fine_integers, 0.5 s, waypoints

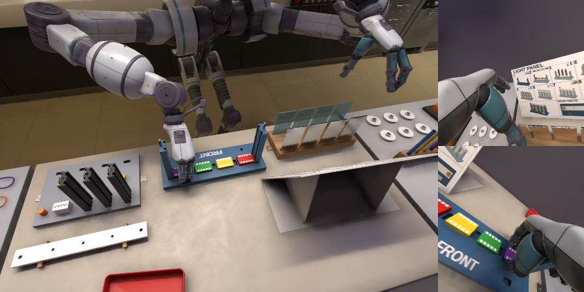R 712 -384 28, 2 -9 -100, 98 -18 4, 32, tips 21 31 153, 29 82 154, 6 83 154. L 787 201 283, 23 -9 -97, -95 -24 -20, 119, tips 21 14 152, 30 -130 154, 6 -130 154. Camera 1136 -459 669, -57 27 -78, 40 91 2
71156,-38366,2761,23458,19575,-620,3152,2097,3061,15282,2897,8230,15450,558,8275,15367,78711,20137,28260,-23952,18832,-3578,11900,2141,1352,15194,2992,-12959,15360,580,-13011,15448

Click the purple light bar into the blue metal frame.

71272,-38472,2974,23454,19603,-627,1745,2240,4089,15106,2995,7552,15275,548,7984,15284,78981,20081,28112,-23964,18837,-3544,11900,2140,1352,15194,2992,-12958,15360,580,-13009,15449
